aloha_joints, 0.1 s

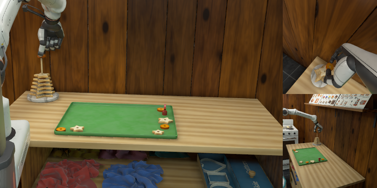R joints 14 48 58 8 54 -32, 847 -95 202, -8 23 -97, 99 -5 -10, 15, tips 24 40 155, 25 89 156, 9 64 89, -14 61 80, -31 60 72. Torso joints 538. Base. Camera -947 -254 573, 94 -17 -29, -17 -99 3
[0.242, 0.829, 1.016, 0.132, 0.945, -0.550, 0.11, 0.024, 0.040, 0.155, 0.025, 0.089, 0.156, 0.009, 0.064, 0.089, -0.014, 0.061, 0.080, -0.031, 0.060, 0.072, 0.538, 0.000, 0.000, 0.000]

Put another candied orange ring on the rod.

[0.241, 0.837, 1.035, 0.150, 0.916, -0.554, 0.00, 0.025, 0.048, 0.152, 0.026, 0.083, 0.154, 0.009, 0.064, 0.089, -0.015, 0.060, 0.080, -0.031, 0.060, 0.072, 0.538, 0.000, 0.000, 0.000]
